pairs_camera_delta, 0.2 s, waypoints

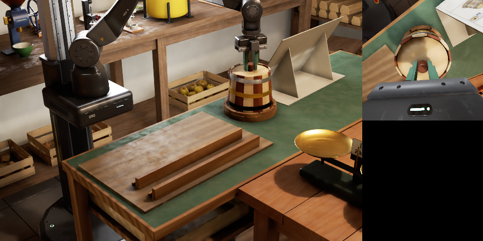R 262 -202 2052, 4 90 44, 97 -15 21, 25. Base. Camera 936, -4 -89 -45

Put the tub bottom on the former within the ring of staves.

position x=+0 y=+2 z=+1 grip=+25 | base forward=+0 left=+0 turn_left=+0.0
